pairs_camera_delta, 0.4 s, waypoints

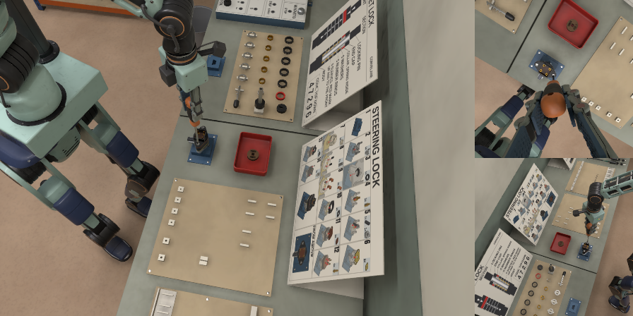R -112 -123 895, 0 48 87, 61 69 -39, 31. Base. Camera 1768, 0 -49 -87

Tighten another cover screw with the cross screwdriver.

position x=+0 y=-2 z=-3 rotation rx=-0.1 ry=+2.0 rz=+4.4 grip=-9 | base forward=+0 left=+0 turn_left=+0.0
